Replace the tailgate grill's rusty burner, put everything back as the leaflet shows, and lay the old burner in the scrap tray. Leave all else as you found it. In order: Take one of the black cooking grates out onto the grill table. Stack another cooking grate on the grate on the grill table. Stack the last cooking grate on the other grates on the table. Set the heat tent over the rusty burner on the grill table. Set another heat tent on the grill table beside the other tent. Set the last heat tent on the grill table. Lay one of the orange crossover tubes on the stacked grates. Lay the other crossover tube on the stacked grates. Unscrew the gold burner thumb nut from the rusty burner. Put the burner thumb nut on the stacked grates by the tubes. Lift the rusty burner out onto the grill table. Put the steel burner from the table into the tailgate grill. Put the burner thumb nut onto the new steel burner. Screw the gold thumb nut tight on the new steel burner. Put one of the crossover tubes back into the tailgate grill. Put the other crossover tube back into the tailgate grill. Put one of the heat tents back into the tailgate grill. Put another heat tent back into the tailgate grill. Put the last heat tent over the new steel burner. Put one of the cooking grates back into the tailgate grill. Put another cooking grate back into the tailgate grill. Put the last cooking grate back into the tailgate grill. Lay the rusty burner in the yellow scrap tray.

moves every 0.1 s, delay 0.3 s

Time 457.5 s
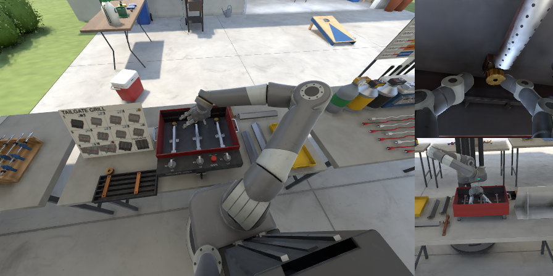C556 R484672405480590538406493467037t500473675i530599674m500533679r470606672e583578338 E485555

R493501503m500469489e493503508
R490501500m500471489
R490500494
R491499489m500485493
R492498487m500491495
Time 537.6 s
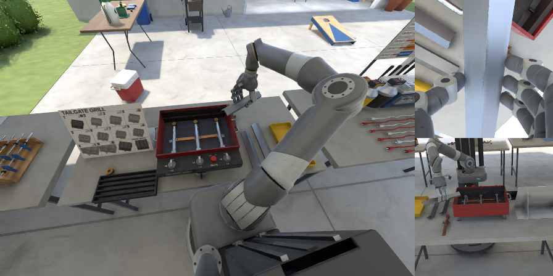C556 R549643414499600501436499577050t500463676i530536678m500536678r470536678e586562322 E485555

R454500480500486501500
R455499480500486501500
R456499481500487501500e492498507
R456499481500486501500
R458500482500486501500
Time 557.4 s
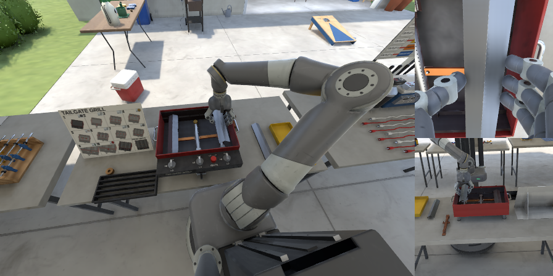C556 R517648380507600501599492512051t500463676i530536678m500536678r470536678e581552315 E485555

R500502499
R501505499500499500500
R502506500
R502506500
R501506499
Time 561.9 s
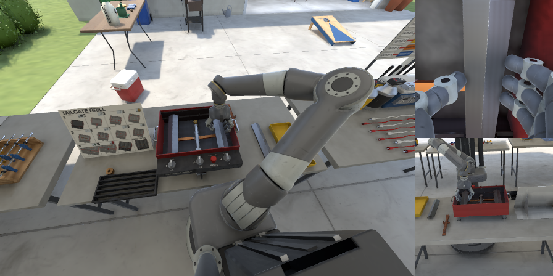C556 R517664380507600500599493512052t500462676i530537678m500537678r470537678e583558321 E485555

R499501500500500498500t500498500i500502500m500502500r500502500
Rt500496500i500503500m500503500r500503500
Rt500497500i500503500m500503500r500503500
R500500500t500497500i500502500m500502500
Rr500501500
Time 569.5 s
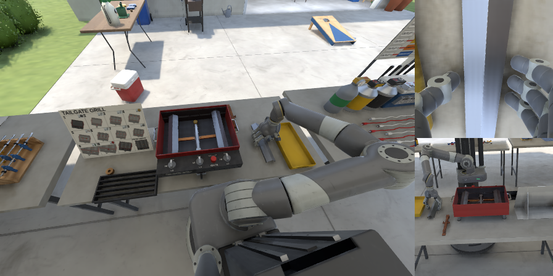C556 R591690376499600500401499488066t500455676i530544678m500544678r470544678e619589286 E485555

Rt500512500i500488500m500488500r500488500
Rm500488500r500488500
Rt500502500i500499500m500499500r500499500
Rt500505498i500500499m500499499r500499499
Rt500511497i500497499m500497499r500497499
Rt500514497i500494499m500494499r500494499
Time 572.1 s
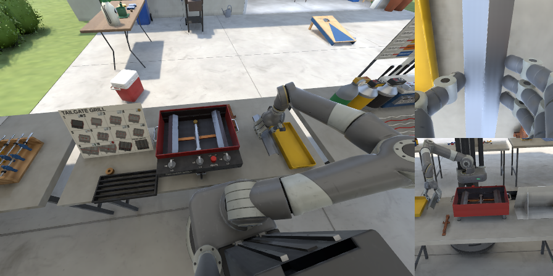C556 R586665376500600500401500488051t500462676i530536678m500536678r470536678e614575283 E485555

R469477501e491490508
R465479502
R466480501
R466480501
R466481501e492492512
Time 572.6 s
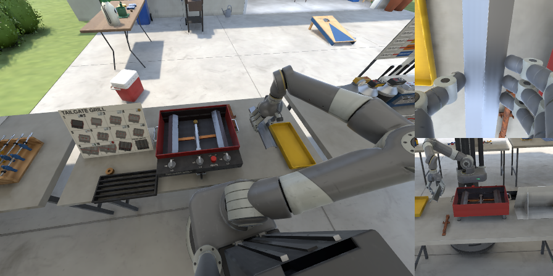C556 R573649377501600500401501488051t500462676i530536678m500536678r470536678e608567285 E485555

R461488500
R455496499
R451500498e490498524
R450499499
R451500499
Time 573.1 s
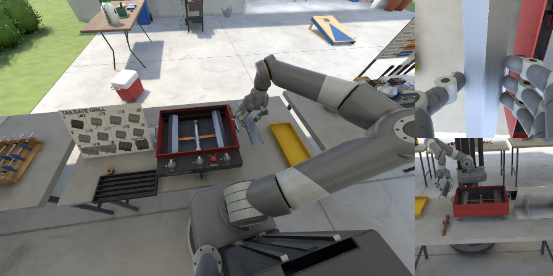C556 R552642377501600500401501488051t500462676i530536678m500536678r470536678e603562293 E485555

R451500499e486500528
R451500499
R452499499
R451499499
R451499500500500501500e477500530
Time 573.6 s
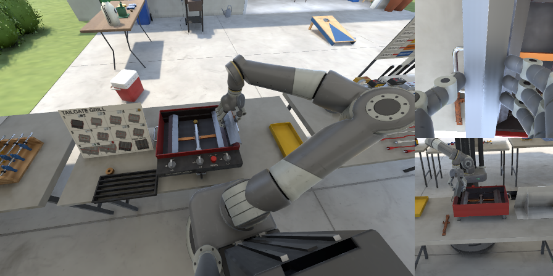C556 R524642377501600500401501488051t500462676i530536678m500536678r470536678e594560309 E485555

R452499500
R455500499
R462502499500500502500t500515496i500492498m500492498r500492498e480503522
R469505499t500510498i500494499m500493499r500493499
R473507500500500502500t500492503i500502501m500502501r500502501
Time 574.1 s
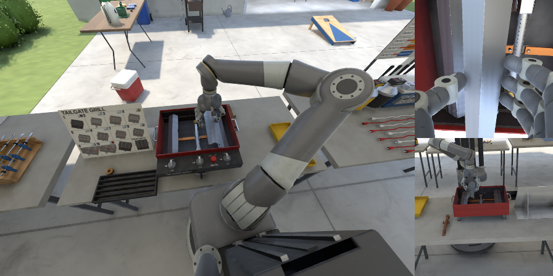C556 R498642376501600500401501488036t500472674i530530677m500530677r470530677e580559325 E485555

R475506499501500502500e489507514
R485507498
R496508500
R500508500
R500508500500499501500
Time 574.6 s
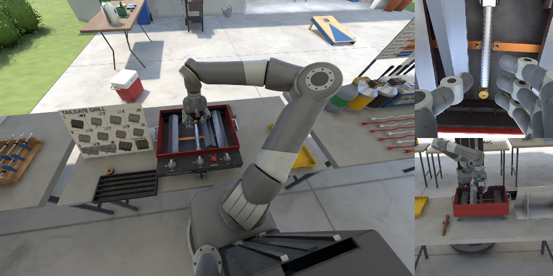C556 R484646376499600500401499488038t500469675i530530678m500530678r470530678e572561333 E485555

R501505500
hold
hold
hold
R508497496496500499500t500496500i500504500m500504500r500504500
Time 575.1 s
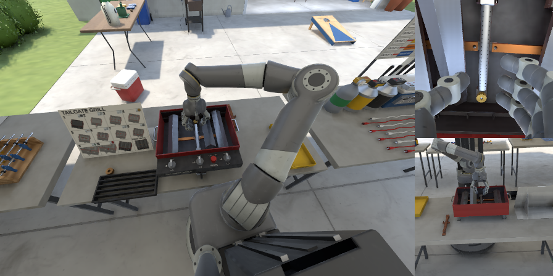C556 R484649376498600500401498487040t500467676i530531678m500531678r470531678e573563334 E485555

R516495491491500498500t500495500i500505500m500505500r500505500
R520495490490500497500t500493500i500507500m500507500r500507500
R520497489489500497500t500496500i500504500m500504500r500504500
R520500485489501497500t500494500i500505500m500505500r500505500e507503498
R521503481488501498500
R521504479488500499500t500495500i500505500m500505500r500505500
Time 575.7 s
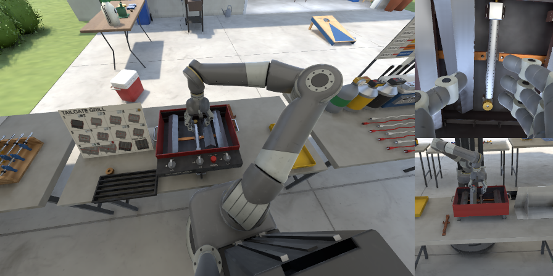C556 R491647372501599488401499487051t500462676i530536678m500536678r470536678e575562332 E485555

R518503480489500499500i500503500m500503500r500503500
R511502488493501498500
hold
hold
hold
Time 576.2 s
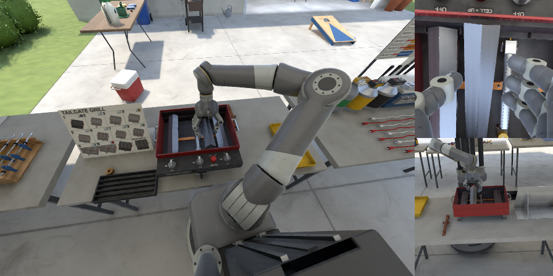C556 R501648361503595468401499489061t500457676i530541678m500541678r470541678e580564330 E485555

R500507497
R500515494
R501519494
R501518494501500501500e507511504
R500513495
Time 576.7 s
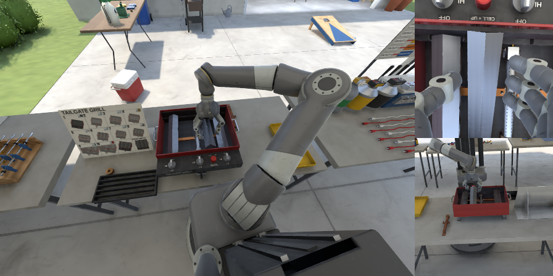C556 R502651360504594467401500489062t500456676i530541678m500541678r470541678e580565331 E485555

R500508497
R501507498
R501506498
R501503499
R500501500
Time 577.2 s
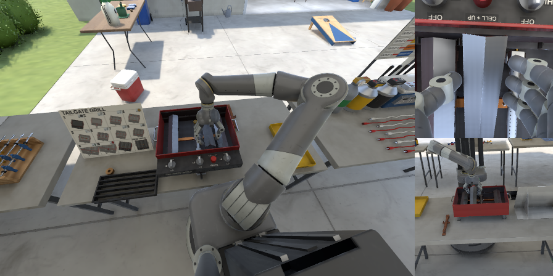C556 R502659358503595468401500489062t500456676i530541678m500541678r470541678e582569332 E485555

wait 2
Rt500504500i500496500m500496500r500496500
Rt500505500i500495500m500495500r500495500
Rt500501500i500500501m500500501r500500501
Rt500508499i500496500m500496500r500496500
Rt500518496i500491498m500491498r500491498
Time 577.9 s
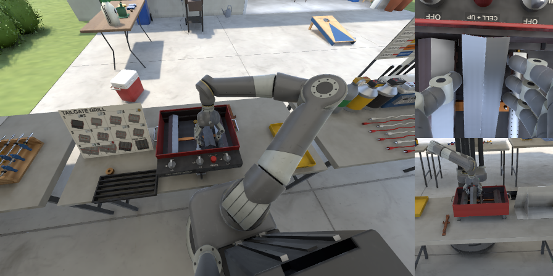C556 R502660357503595468401500489060t500458676i530540678m500540678r470540678e583569332 E485555

Rt500524494i500487497m500487497r500487497
hold
Rt500529490i500484496m500484496r500485496
Rt500531489i500483496m500483496r500484496
Rt500533488i500481496m500481496r500481496
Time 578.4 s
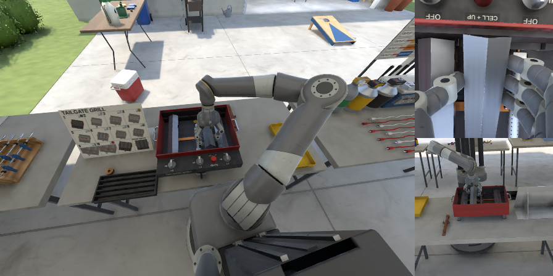C556 R502660357503595468401500489050t500463675i530537678m500537678r470536678e583569332 E485555

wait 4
R500498500
hold
R500497499
R500497499
R500496499
R500495499
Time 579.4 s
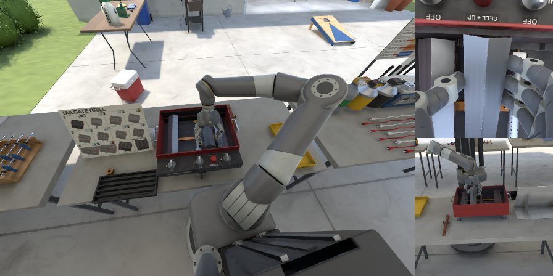C556 R502660357503595468401499489050t500463675i530537678m500536678r470536678e583569332 E485555

R501495499
R501495500
R500495500
R500495500
hold
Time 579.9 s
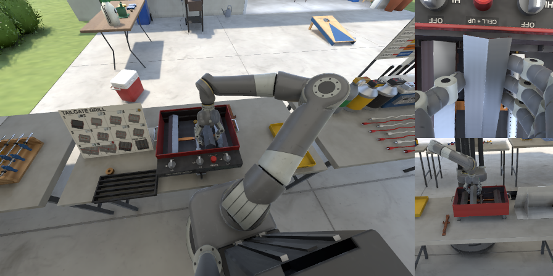C556 R502657357503595468401500489050t500463675i530537678m500536678r470536678e583567331 E485555

hold
hold
R500497499502500500500
R500495498504500501500
R500495498505499501500
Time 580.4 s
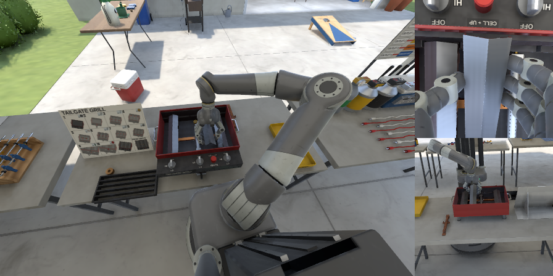C556 R502656357503594467401500489050t500463675i530537678m500536678r470536678e583567330 E485555

R501496499504499501500
R500495500504500501500
R500495500505500501500e506499493
R501495499506500501500
R501495499506500501500
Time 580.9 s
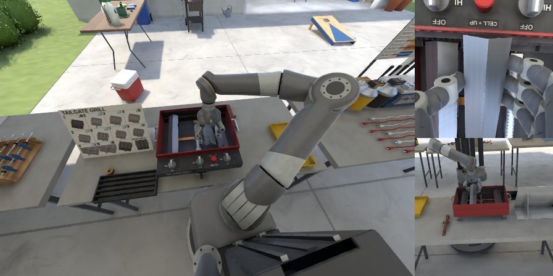C556 R502654356502597474401499488050t500463675i530537678m500536678r470536678e585565326 E485555

R501495499506499500500
R499496499505499500500
R491497500504500501500
R484497499503500501500
R481498498
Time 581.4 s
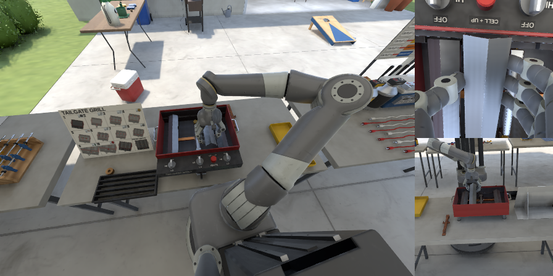C556 R502652356501599484401499487050t500463675i530537678m500536678r470536678e587563322 E485555

R481499498502500500500
R482500498e490502511
R482500498
R483500498
R485500498501499501500
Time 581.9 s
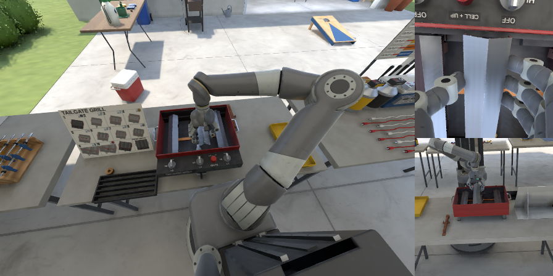C556 R493651356501599487401499487050t500463675i530537678m500536678r470536678e581562327 E485555

R491500499
hold
R500499500
hold
hold
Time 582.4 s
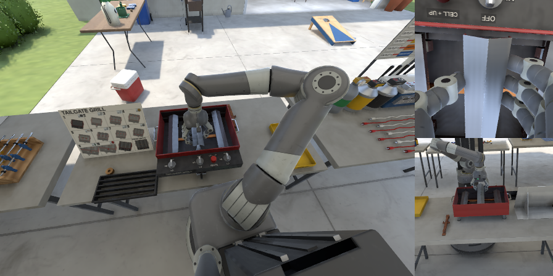C556 R487651355501599487401499487050t500463675i530537678m500536678r470536678e577563331 E485555

R499501500500501500500
R499503501
R499505502
R500505501
R500504501
R499504502
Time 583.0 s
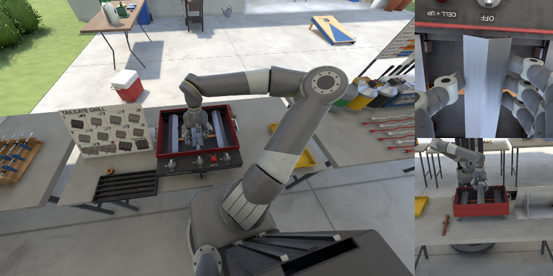C556 R486652355501599487401499487050t500463675i530537678m500536678r470536678e577563332 E485555

R499504502
R500504502
R501503501502501501500
R500503500503501501500
R500504500503500500500
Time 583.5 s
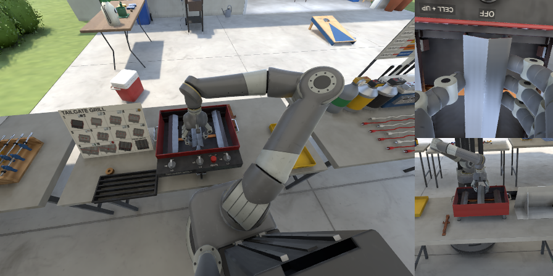C556 R486655356501599487401499487050t500463675i530537678m500536678r470536678e576564333 E485555

R500504500503500500500
R500502500
hold
hold
R500501501
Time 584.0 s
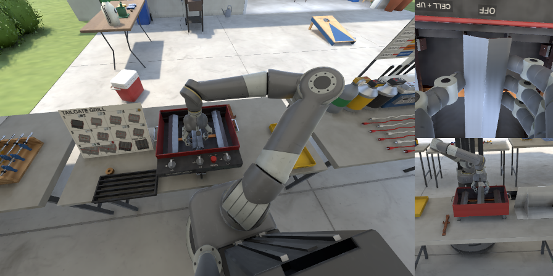C556 R486658356500600491401499488050t500463675i530537678m500536678r470536678e577564333 E485555

R500502501502500501500
R500503501
R500503502502499501500
R500504502503499500500
R500505501504500500500
